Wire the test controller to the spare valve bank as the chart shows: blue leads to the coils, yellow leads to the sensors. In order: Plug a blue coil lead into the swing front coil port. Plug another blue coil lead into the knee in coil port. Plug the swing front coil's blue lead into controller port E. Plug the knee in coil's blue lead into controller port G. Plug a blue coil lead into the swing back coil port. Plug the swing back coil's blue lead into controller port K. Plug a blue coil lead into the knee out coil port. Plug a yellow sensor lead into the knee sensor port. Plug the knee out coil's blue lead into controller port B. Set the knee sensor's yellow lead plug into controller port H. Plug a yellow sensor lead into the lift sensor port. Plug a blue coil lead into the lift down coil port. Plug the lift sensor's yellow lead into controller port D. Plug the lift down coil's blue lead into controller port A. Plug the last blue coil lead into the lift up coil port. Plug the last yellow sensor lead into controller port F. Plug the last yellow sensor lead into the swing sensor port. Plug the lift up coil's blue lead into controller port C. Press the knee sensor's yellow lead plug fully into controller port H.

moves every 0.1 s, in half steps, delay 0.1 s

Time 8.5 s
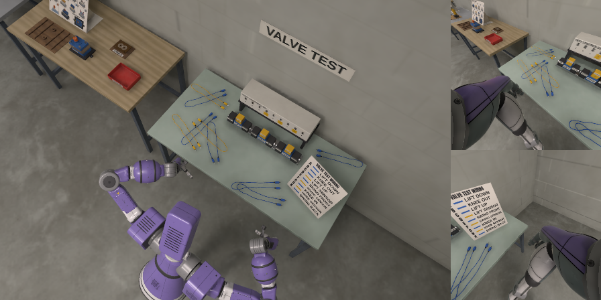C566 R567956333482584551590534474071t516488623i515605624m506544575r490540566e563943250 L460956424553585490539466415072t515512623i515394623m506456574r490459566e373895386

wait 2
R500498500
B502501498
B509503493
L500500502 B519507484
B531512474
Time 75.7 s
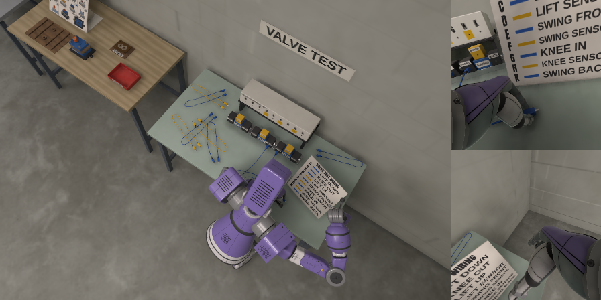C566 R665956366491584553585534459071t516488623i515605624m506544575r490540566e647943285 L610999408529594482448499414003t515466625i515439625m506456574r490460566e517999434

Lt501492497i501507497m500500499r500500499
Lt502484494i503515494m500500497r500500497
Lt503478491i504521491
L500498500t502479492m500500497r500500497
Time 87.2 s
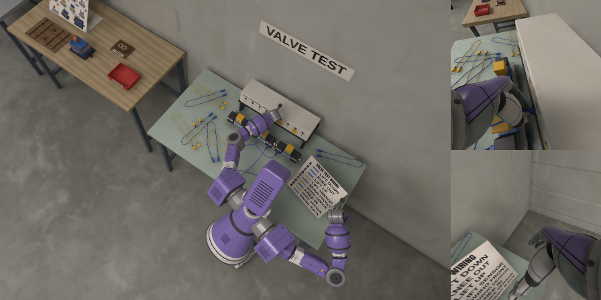C566 R665956365491584553585534459071t516488623i515605624m506544575r490540566e647943285 L591999533550586514581460458000t514463623i516440625m507455563r489457556e529962470

L508502503
L506502497t507481493i503521491e492496503
L504502498t502493498i501507498
L504500500500504498500t499500500i501499500
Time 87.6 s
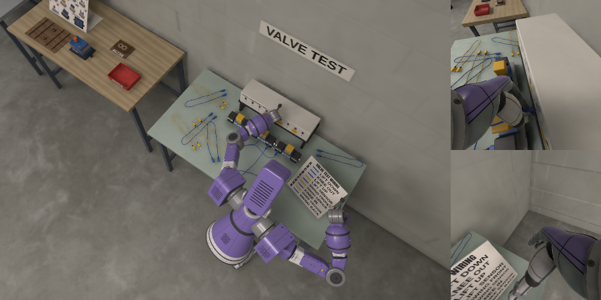C566 R665956366491584553585534459071t516488623i515605624m506544575r490540566e647942285 L591999533550585514581460457001t515463624i516440625m507455563r489457556e528962471

L500502500500508498500t499501500i501499500
L498502502502512498500t499502500i500499500
L494502503502514500500t500503500i500499500
L492502501502514500500t500507500i500495500m500500502r500501502
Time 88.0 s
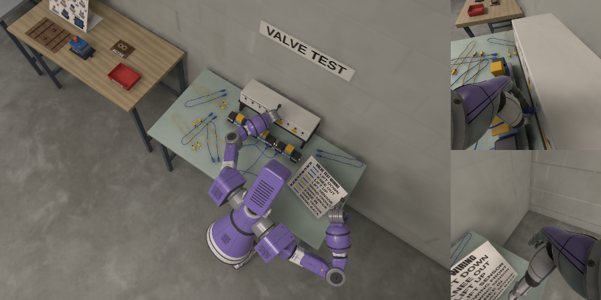C566 R665956366491584553585534459071t516488623i515605624m506544575r490540566e647942285 L591999533552585512578459452004t514465624i516438625m507455563r489457556e525962471

L494502501502510498500t500508500i499494500m500499504r500501505
Lt501506500i499497500m500500506r501503506
L500500500500500500500i499499500m500500506r501502506
Lr500501505
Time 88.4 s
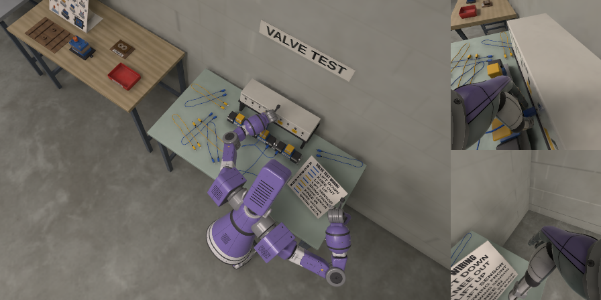C566 R665956366491584553585534459071t516488623i515605624m506544575r490540566e647942285 L590999533553584510574459447014t515473624i515432625m507455568r490459561e522962471

hold
Lt500500501m500500502r500500502
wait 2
Lm500500501
hold
Lm500501501
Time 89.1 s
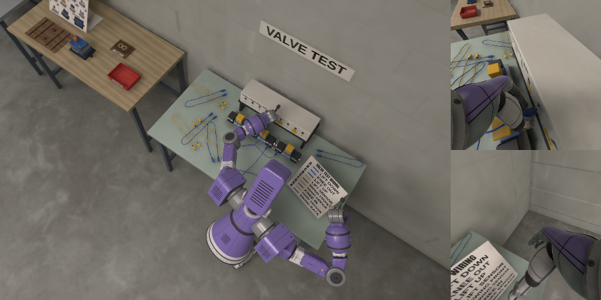C566 R665956366491584553585534459071t516488623i515605624m506544575r490540566e647942285 L590999533553584510575459448014t515473625i515433625m507456573r490460566e523962471

hold
Lm499501501
Lm499500501
hold
L500498502m500500501
Lt500496500i500503500
Lt500494500i500505500
Lt500494500
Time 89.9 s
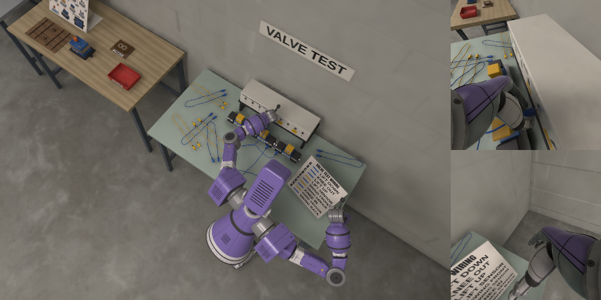C566 R665956366491584553585534459071t516488623i515605624m506544575r490540566e647942285 L590999533553584510575459448011t515472625i515434625m506456574r490460566e523962471

Lt500494500i500505500
Lt500495500i500505500
L500500502t500499500i500505500
hold
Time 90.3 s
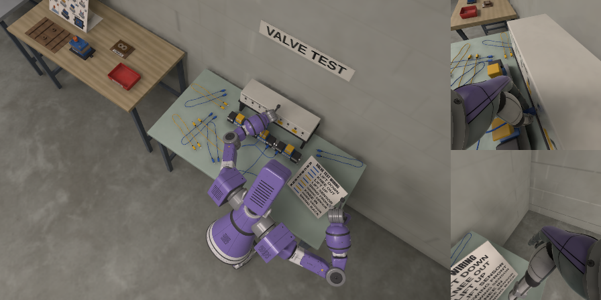C566 R665956366491584553585534459071t516488623i515605624m506544575r490540566e647942285 L590999533553584510575459448003t515466625i515439626m506456574r490460566e523962471

Lt501487495i502511496m500500498r500500499
Lt503475490i504520491m500500497r500500497
Lt504468486i505527487m500500497
Lt504470487i505527487m500500497r500500497
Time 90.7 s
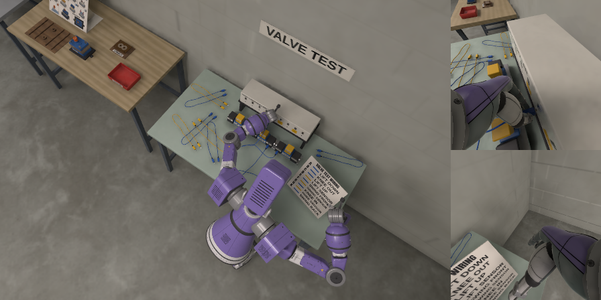C566 R665956366491584553585534459071t516488623i515605624m506544575r490540566e647942285 L590999534553584510575459448000t515464624i517441625m506456572r490460564e523962471

L502500502m500500497r500500497
L504502502t504472487m500500497
L506500503m500500497r500500497
L507500505
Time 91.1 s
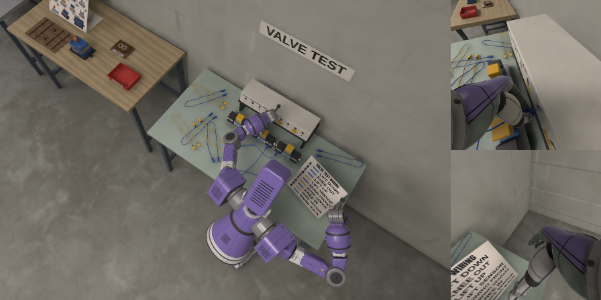C566 R665956366491584553585534459071t516488623i515605624m506544575r490540566e647942285 L590999534553584510575459448000t514463624i516441625m506456569r490460560e523962471

L509500507m500500497r500499497
L509500507
L511500509t507472488m500500497
L511500509m500500497r500499499
